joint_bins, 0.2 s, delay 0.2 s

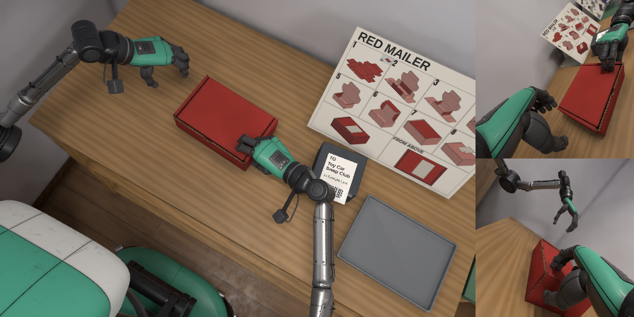R joints 46 44 -37 92 116 -55 -67, 545 -87 67, 13 56 -82, 18 80 57, 45, tips 15 17 124, 24 75 125, 7 78 125, -10 40 66, -22 39 60. L joints 62 44 -31 104 67 -77 -1, 586 162 176, 11 -9 -99, -76 63 -14, 59, tips 15 -10 124, 21 -84 125, 4 -84 125, -12 -85 121, -27 -86 109. Torso joints 182. Base. Camera 234 -216 960, 30 16 -94, 49 -87 2

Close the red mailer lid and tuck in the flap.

130 136 132 140 127 129 142 97 128 128 128 129 129 127 128 128 128 128 128 128 128 128 128 127 129 128 129 128 128 128 158 128 128 128 128 128 128 128 128 128 128 128 128 128 128 128 128 128 128 128
